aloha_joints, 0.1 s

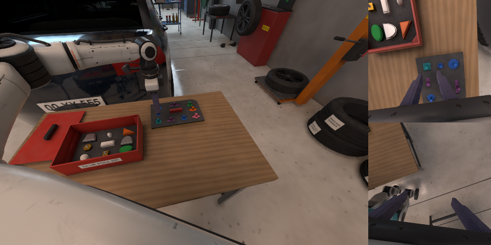R joints -7 114 34 110 -58 104 -148, 337 -380 333, 0 0 -100, 0 -100 0, 128. L joints 96 43 -102 79 96 -83 154, 542 283 105, -1 1 -100, 87 48 0, 40. Torso joints 374. Base. Head 17 49. Camera 144 23 520, 62 19 -76, 30 -96 0
[1.674, 0.747, -1.786, 1.378, 1.674, -1.455, 2.693, 0.31, -0.126, 1.986, 0.585, 1.918, -1.017, 1.810, -2.577, 1.00, 0.374, 0.000, 0.000, 0.000, 0.300, 0.860]

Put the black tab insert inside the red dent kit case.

[1.628, 0.571, -1.763, 1.158, 1.675, -1.446, 2.651, 0.31, -0.126, 1.986, 0.585, 1.917, -1.017, 1.811, -2.578, 1.00, 0.374, 0.000, 0.000, 0.000, 0.298, 0.860]
